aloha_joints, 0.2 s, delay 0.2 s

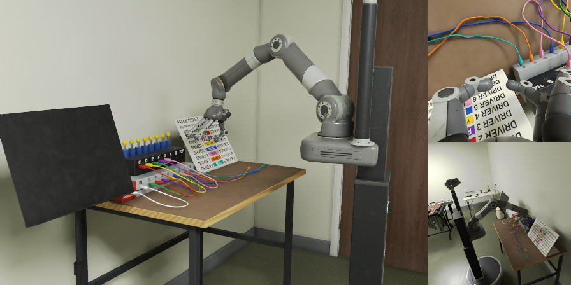R joints 33 44 13 79 -16 67 -101, 671 -220 173, 8 18 -98, 52 83 19, 24, tips 0 -25 158, 30 121 160, 0 23 160, -30 124 157. Torso joints 786. Base. Camera -202 1986 545, 36 -92 -16, -93 -37 1
[0.574, 0.774, 0.227, 1.382, -0.274, 1.167, -1.769, 0.16, 0.000, -0.025, 0.158, 0.030, 0.121, 0.160, 0.000, 0.023, 0.160, -0.030, 0.124, 0.157, 0.786, 0.000, 0.000, 0.000]

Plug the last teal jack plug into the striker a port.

[0.590, 0.766, 0.077, 1.423, -0.295, 1.122, -1.534, 0.16, 0.000, -0.025, 0.158, 0.030, 0.124, 0.158, 0.000, 0.022, 0.160, -0.030, 0.125, 0.157, 0.786, 0.000, 0.000, 0.000]
